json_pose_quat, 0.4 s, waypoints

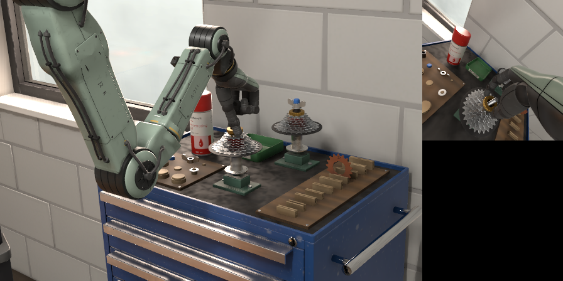R 547 258 150, 0 0 -100, 87 50 1, 7, tips -1 38 149, 40 74 150, 8 54 83, -14 51 75. Base. Camera -190 -1109 656, 42 85 -33, 89 -46 -5
{"arm": {"position": [0.547, 0.258, 0.150], "rotation": [0.001, 0.500, 0.866, 0.003], "gripper": 0.007, "thumb": [-0.001, 0.038, 0.149], "index": [0.040, 0.074, 0.150], "middle": [0.008, 0.054, 0.083], "ring": [-0.014, 0.051, 0.075]}, "base": [0.000, 0.000, 0.000]}

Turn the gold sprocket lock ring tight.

{"arm": {"rotation": [0.002, 0.494, 0.869, 0.002], "gripper": 0.005, "thumb": [0.015, 0.039, 0.148], "index": [0.027, 0.073, 0.148], "ring": [-0.014, 0.051, 0.074]}}
